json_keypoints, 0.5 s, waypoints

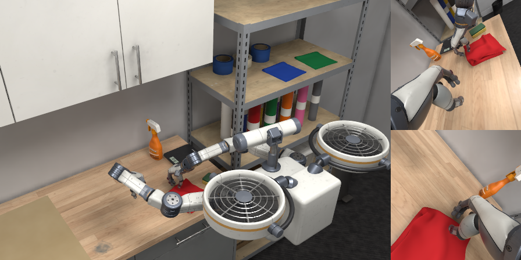R 437 230 948, 0 -1 -100, 96 29 0, 23, tips 15 28 124, 24 66 125, 6 66 125, -10 41 66, -21 39 60. L 399 458 1041, 0 -1 -100, -50 87 -1, 31, tips 15 -24 124, 24 -70 125, 6 -70 125, -10 -41 66, -21 -39 59. Camera -921 1076 2326, 68 -48 -55, -58 -81 0
{"right": {"points": [436.6, 231.1, 1068.5, 416.5, 224.2, 948.4, 457.8, 236.6, 948.5], "thumb": [14.9, 27.7, 124.2], "index": [23.6, 65.9, 125.1], "middle": [6.3, 66.0, 125.3], "ring": [-9.8, 40.5, 65.9], "little": [-21.4, 39.2, 59.5]}, "left": {"points": [398.4, 458.5, 1160.7, 385.7, 480.0, 1040.6, 411.4, 435.6, 1040.9], "thumb": [15.1, -23.9, 124.3], "index": [23.7, -70.2, 125.3], "middle": [6.1, -70.2, 124.9], "ring": [-9.6, -40.5, 65.8], "little": [-20.8, -39.0, 59.5]}}

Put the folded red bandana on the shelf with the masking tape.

{"right": {"points": [436.2, 231.1, 1048.6, 414.2, 223.9, 928.6, 459.2, 237.4, 928.7], "thumb": [14.8, 25.5, 124.2], "index": [23.6, 67.9, 125.1], "middle": [6.3, 68.0, 125.3], "ring": [-9.8, 40.5, 65.3], "little": [-21.2, 39.2, 59.5]}, "left": {"points": [398.4, 458.5, 1160.6, 385.8, 479.9, 1040.5, 411.3, 435.8, 1040.8], "thumb": [15.4, -23.3, 123.9], "index": [23.7, -69.8, 124.6], "little": [-20.5, -39.1, 59.6]}}
